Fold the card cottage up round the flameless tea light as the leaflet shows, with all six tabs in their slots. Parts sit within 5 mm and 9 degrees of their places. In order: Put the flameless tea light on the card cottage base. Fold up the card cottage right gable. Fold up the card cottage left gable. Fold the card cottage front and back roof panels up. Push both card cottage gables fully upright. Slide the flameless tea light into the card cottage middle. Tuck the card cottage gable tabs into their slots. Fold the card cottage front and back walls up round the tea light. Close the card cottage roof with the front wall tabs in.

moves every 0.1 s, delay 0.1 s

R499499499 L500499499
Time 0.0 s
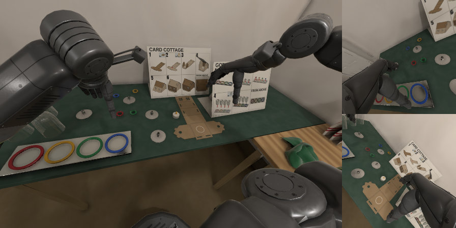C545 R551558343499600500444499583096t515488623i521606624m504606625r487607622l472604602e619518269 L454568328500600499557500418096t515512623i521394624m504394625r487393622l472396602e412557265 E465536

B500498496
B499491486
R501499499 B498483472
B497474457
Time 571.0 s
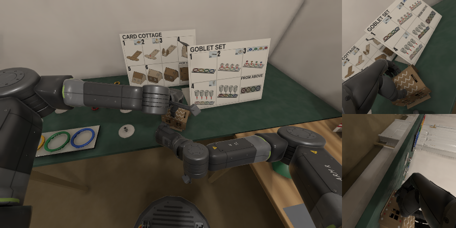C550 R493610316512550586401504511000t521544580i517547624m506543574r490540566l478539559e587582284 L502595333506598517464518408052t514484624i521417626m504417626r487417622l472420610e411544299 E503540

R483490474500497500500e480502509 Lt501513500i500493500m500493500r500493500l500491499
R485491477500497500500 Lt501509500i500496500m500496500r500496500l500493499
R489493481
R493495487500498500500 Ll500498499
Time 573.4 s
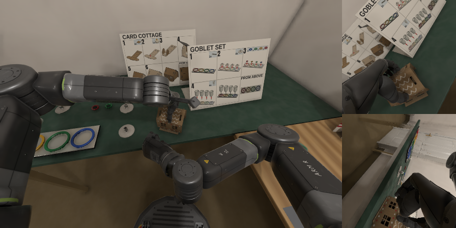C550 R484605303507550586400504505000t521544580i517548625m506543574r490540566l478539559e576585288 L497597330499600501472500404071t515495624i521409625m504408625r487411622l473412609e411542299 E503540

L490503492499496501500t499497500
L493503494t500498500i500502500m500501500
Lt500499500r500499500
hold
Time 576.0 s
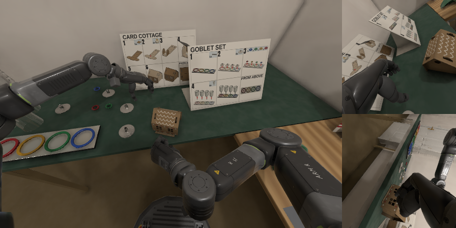C550 R493604298514550585401504514000t521544580i517548625m506543574r490540566l478539559e579587286 L462594357510599506416511447071t515496625i521410625m504410625r488410622l473408608e387552284 E503540

R503498498 L495509511502508499500
L499505506
R502499499 L500502502
hold
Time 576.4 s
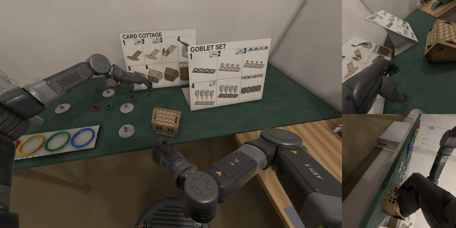C550 R494603297515550585401504515000t521544580i517548625m506543574r490540566l478539559e580587285 L460599363512599506411514457071t515496625i521410625m504410625r488410622l473408608e390555287 E503540

hold
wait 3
R501499498
hold
hold
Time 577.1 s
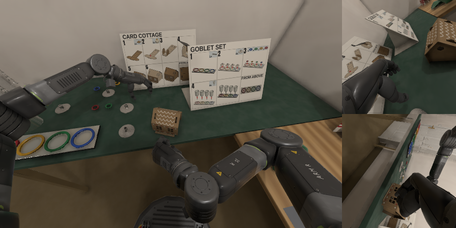C550 R494604297515550585401505515000t521544580i517548625m506543574r490540566l478539559e580587285 L460599363512599507411514457071t515496625i521410625m504410625r488410622l473408608e390555287 E503540

hold
R503499521e512488502
R505498544e524479501
R506498567e529473500
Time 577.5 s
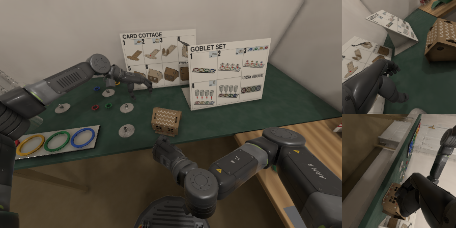C550 R495603302515550585401505515000t521544580i517548625m506543574r490540566l478539559e581586286 L460599363512599507411514457071t515496625i521410625m504410625r488410622l473408608e390555287 E503540

R505499572e522476499
R504499556e514483499
R503499533
R501499511
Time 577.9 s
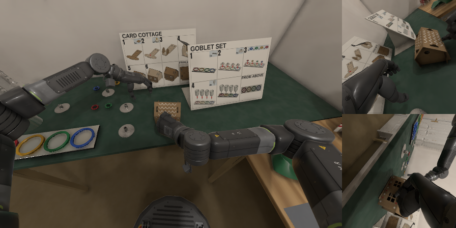C551 R496603325516550585401505515000t521544580i517548625m506543574r490540566l478539559e589577285 L460598363512599507411514457071t515496625i521410625m504410625r488410622l473408608e389555286 E503540

hold
hold
hold
R505499493500501500500
R509500487
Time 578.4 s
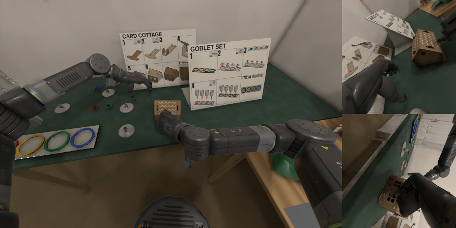C551 R497603326515550585401505515000t521544580i517548625m506543574r490540566l478539559e590576285 L460599363512599507411514457071t515496625i521410625m504410625r488410622l473408608e389555286 E503540

R516500482500502500500
R522500481
R528500483500502500500
R532501487500502500500
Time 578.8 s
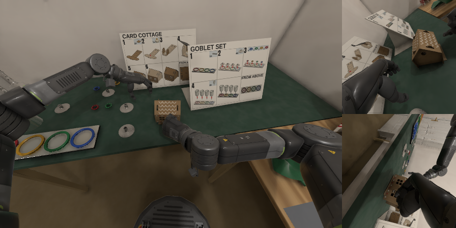C551 R504604320517550585402505517000t521544580i517548625m506543574r490540566l478539559e597577281 L460599363512599507411514457071t515496625i521410625m504410625r488410622l473408608e390555286 E503540

R531502493e529494480
R528502497500501500500e526492481
R521500499e519493485
R514501499500501500500e513496489
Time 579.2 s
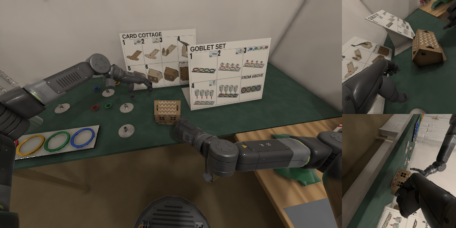C551 R514605318518550584402504519000t521544580i517548625m506543574r490540566l478539559e605576275 L460598363512599507411514457071t515496625i521410625m504410625r488410622l473408608e389555286 E503540

R507500499e506498495
R503500499
hold
hold
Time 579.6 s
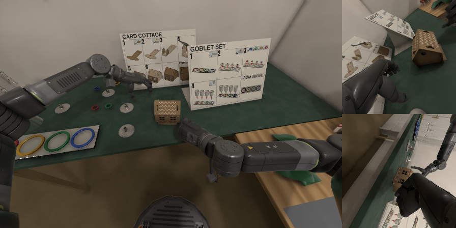C550 R517605318519551584402504519000t521544580i517548625m506543574r490540566l478539559e608575272 L460599363512599506411514457071t515496625i521410625m504410625r488410622l473408608e389555287 E503540

hold
R488499513
R476500527
R468500538
R471500537
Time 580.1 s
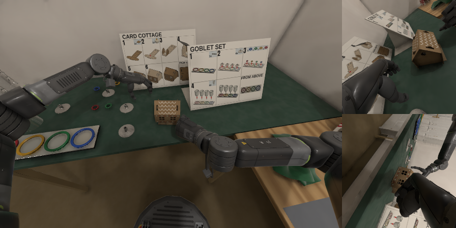C550 R512605323519550584402504519000t521544580i517548625m506543574r490540566l478539559e604575276 L460598363512599507411514457071t515496625i521410625m504410625r488410622l473408608e389555287 E503540

R481498525
R491499511
hold
R500499500
